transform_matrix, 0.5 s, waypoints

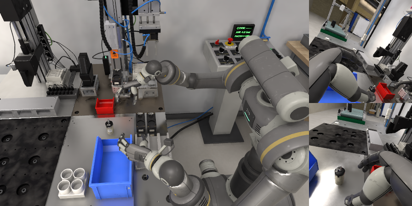R 644 -227 145, 22 47 -86, 96 -28 9, 61, tips 13 3 104, 20 76 106, 5 76 105, -8 33 56, -18 32 50. L 605 41 221, 13 -95 -29, -99 -9 -15, 58, tips 12 -4 104, 18 -74 105, 3 -75 105, -10 -75 102, -23 -77 91. Camera 562 536 836, -5 -73 -68, -100 6 0
right matrix: 0.196 0.956 0.216 0.644 0.840 -0.278 0.466 -0.227 0.506 0.090 -0.858 0.145; gripper: 0.061; thumb: 0.013 0.003 0.104; index: 0.020 0.076 0.106; middle: 0.005 0.076 0.105; ring: -0.008 0.033 0.056; little: -0.018 0.032 0.050
left matrix: -0.115 -0.985 0.127 0.605 -0.301 -0.087 -0.950 0.041 0.947 -0.147 -0.286 0.221; gripper: 0.058; thumb: 0.012 -0.004 0.104; index: 0.018 -0.074 0.105; middle: 0.003 -0.075 0.105; ring: -0.010 -0.075 0.102; little: -0.023 -0.077 0.091

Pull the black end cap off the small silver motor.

right matrix: 0.330 0.941 0.075 0.733 0.916 -0.339 0.215 -0.177 0.227 -0.003 -0.974 0.134; thumb: 0.013 0.002 0.104; index: 0.020 0.077 0.106
left matrix: -0.115 -0.985 0.126 0.606 -0.300 -0.087 -0.950 0.042 0.947 -0.147 -0.286 0.221; index: 0.018 -0.074 0.106
